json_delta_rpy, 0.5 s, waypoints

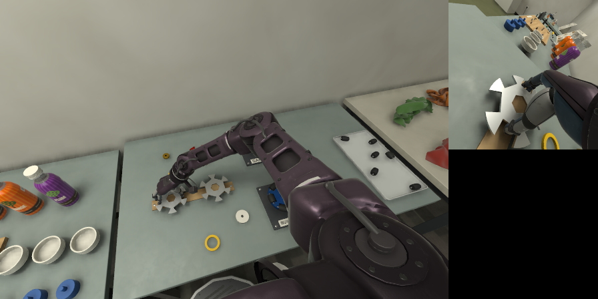R 492 -32 30, 0 1 -100, 26 97 1, 72, tips 13 -3 104, 20 83 106, 5 80 105, -9 34 55, -18 33 50. Base. Head -31 50. Camera 118 -41 690, 55 -33 -77, -51 -86 0

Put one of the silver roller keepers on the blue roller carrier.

{"arm": {"position": {"x": 0.2, "y": 0.0, "z": 18.8}, "grip": 0.66, "thumb": {"thumb_x": 0.0, "thumb_y": 23.0, "thumb_z": 1.0}, "index": {"index_x": 0.0, "index_y": -8.1, "index_z": 1.3}, "middle": {"middle_x": 0.0, "middle_y": -13.7, "middle_z": -0.9}, "ring": {"ring_x": 0.0, "ring_y": 0.0, "ring_z": -3.4}, "little": {"little_x": 1.4, "little_y": 0.0, "little_z": -3.4}}, "base": {"forward": -0.1, "left": -0.1, "turn_left": 0.0}}
